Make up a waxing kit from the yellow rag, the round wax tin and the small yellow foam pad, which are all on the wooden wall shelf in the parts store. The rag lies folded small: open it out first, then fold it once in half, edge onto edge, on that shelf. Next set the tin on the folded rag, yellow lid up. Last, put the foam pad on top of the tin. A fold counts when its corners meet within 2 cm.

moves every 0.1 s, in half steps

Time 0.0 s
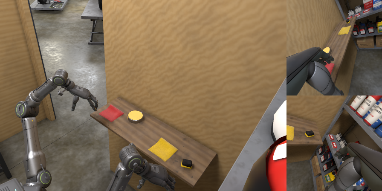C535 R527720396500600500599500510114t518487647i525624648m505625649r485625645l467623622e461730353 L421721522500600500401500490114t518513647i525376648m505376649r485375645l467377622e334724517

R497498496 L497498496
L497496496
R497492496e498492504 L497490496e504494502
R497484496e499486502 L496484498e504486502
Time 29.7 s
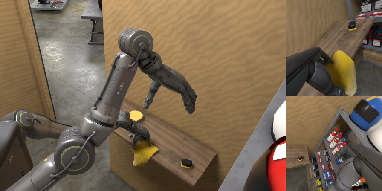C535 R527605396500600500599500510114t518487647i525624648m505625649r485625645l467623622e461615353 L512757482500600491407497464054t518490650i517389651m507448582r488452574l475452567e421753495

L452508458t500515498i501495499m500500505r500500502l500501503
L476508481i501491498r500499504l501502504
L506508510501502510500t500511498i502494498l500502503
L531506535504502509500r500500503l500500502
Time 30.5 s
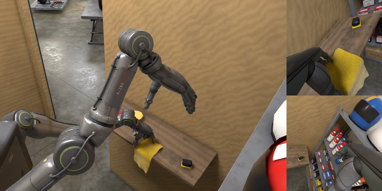C535 R527605395500600500599500510114t518487647i525624648m505625649r485625645l467623622e461615353 L519758491495600496406494465074t518506648i519381648m507448588r489452579l475454571e425750496

L576508600i499499500
L576506600
L576506600i499499500
L573508596i499499500
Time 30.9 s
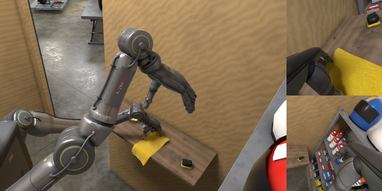C535 R527605396500600500599500510114t518487647i525624648m505625649r485625645l467623622e461615354 L530757505495600498406494466073t518506648i518381649m507448588r489452579l475454571e431740500

L565508587i499500500
L552506571501496503500t500501500i499499500
L532502542502488501500t500505500i499495499
L513494514503480499500t500507499i499491498
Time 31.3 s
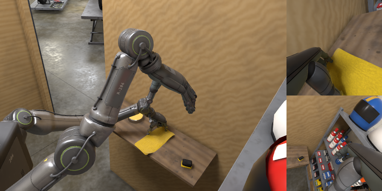C535 R527605396500600500599500510114t518487647i525624648m505625649r485625645l467623622e461615353 L540757517495600498407495463078t518509648i517378648m507448588r489452579l475454571e437731501

L499486490503470495500i500492497
L491476475505462491500
L488466468506458489500i501498499
L488462464507456488500i500499500
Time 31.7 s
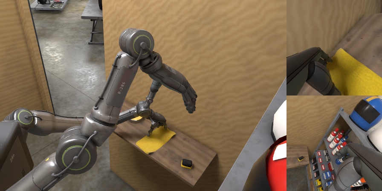C535 R528605396500600500599500510114t518487647i525624648m505625649r485625645l467623622e461615353 L539755514500600499416500446083t518513647i518377648m507448588r489452579l475454571e437734498

L489464465507456488500i500499500
L489466465507456488500
L490468467506456489500
L490468467506456489500
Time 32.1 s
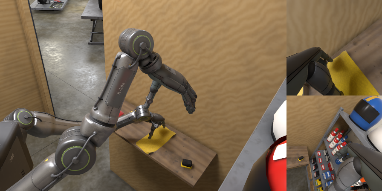C535 R527605396500600500599500510114t518487647i525624648m505625649r485625645l467623622e461615353 L538750510506600503432507427083t518513647i518377648m507448588r489452579l475454571e439738492

L490466467508456489500
L489466465508456489500
L490464463508456489500
L489466465506458489500
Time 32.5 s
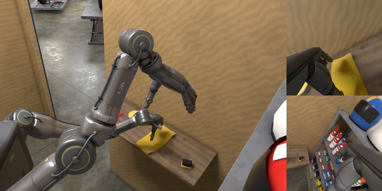C535 R527605396500600500599500510114t518487647i525624648m505625649r485625645l467623622e461615353 L537745505512599509451514414083t518513647i518377648m507448588r489452579l475454571e443740484

L490472467505462491500
L491476475505470491500
L493484483505480496500
L496490491
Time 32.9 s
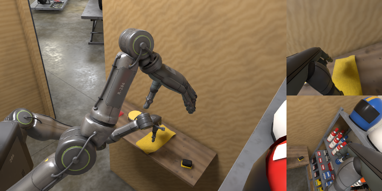C535 R528605396500600500599500510114t518487647i525624648m505625649r485625645l467623622e461615353 L536742502514598513467517407083t518513647i518377648m507448588r489452579l475454571e446740477

hold
hold
L497496496500500500500
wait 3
L499506502498508504500
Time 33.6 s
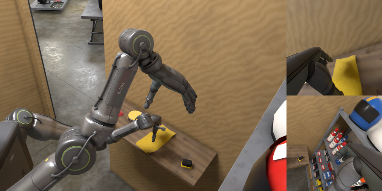C535 R527605396500600500599500510114t518487647i525624648m505625649r485625645l467623622e461615353 L536741502514598514467517407083t518513647i518377648m507448588r489452579l475454571e447740476

L502514505494518506500
L501524510492528511500
L502528513491536513500
L502532513489540517500
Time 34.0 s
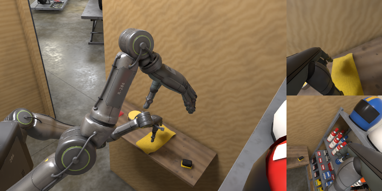C535 R527605396500600500599500510114t518487647i525624648m505625649r485625645l467623622e461615353 L536744503511599510458513410083t518513647i518377648m507448588r489452579l475454571e445739480

L505532512489542517500
L505532512489540517500
L504532509488538514500
L502536508492530511500
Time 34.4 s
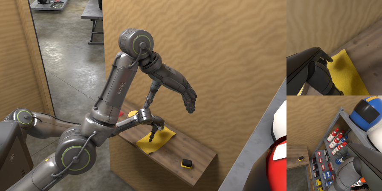C535 R527605396500600500599500510114t518487647i525624648m505625649r485625645l467623622e461615353 L537751505501600502436502423083t518513647i518377648m507448588r489452579l475454571e443738486

L500538504494520506500
L499540502
L498540499498506499500t500498501i500502501
L497528496498512499500t500495501i500503501
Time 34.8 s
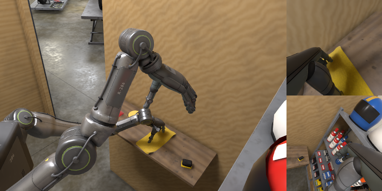C535 R527605396500600500599500510114t518487647i525624648m505625649r485625645l467623622e461615353 L538756506498600499430498429083t518513647i518377648m507448588r489452579l475454571e441739488

L497516496500522500500i500505502r500500499l500500499
L497506496500532500500t500498501i501502501r499500500l501500500
L497506496499540502500t500499501i501504502l501500500
L499506497499546502500t500493502i502510503m500500498r500500498l500500499
